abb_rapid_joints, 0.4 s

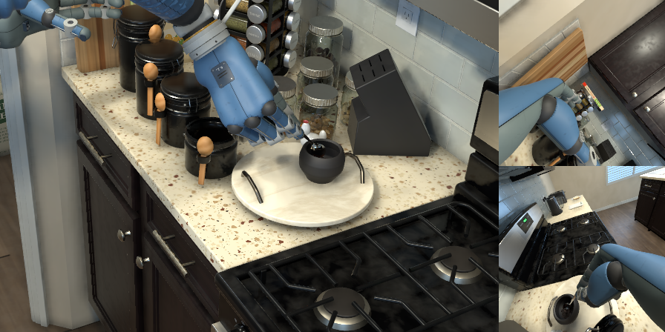R joints 112 -7 32 62 102 70 8, 911 -156 1087, 69 -3 -72, -32 -91 -27, 0, tips 27 63 198, 30 85 200, 11 72 101, -19 69 90. L joints 118 46 14 127 -37 83 52, 702 307 1175, 74 -68 -2, -68 -73 -9, 154, tips 26 17 196, 37 -167 199, 7 -168 200, -22 -169 194. Torso joints 381. Camera 128 -1282 1891, 44 71 -55, 87 -50 5
T_ROB_R: MoveAbsJ [112.4,-6.8,31.6,62.3,102.1,69.7,8.4], vmax, fine, tool0;
T_ROB_R: g_MoveTo 0.0;
T_ROB_R: Set_thumb [26.8,63.2,197.7];
T_ROB_R: Set_index [30.3,85.0,200.4];
T_ROB_R: Set_middle [10.9,72.4,100.7];
T_ROB_R: Set_ring [-19.3,68.6,89.9];
T_ROB_L: MoveAbsJ [117.6,45.8,13.7,126.6,-37.1,82.5,51.8], vmax, fine, tool0;
T_ROB_L: g_MoveTo 153.6;
T_ROB_L: Set_thumb [26.5,17.3,196.4];
T_ROB_L: Set_index [37.1,-167.0,198.5];
T_ROB_L: Set_middle [7.0,-167.6,199.6];
T_ROB_L: Set_ring [-22.1,-168.7,193.6];
Set_torso [380.7];

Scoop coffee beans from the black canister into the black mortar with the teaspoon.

T_ROB_R: MoveAbsJ [115.0,-4.5,33.7,65.4,104.9,69.4,13.9], vmax, fine, tool0;
T_ROB_R: g_MoveTo 0.1;
T_ROB_R: Set_thumb [30.7,82.1,191.2];
T_ROB_R: Set_index [33.2,66.4,192.8];
T_ROB_R: Set_middle [11.0,72.4,100.6];
T_ROB_R: Set_ring [-19.3,68.6,89.8];
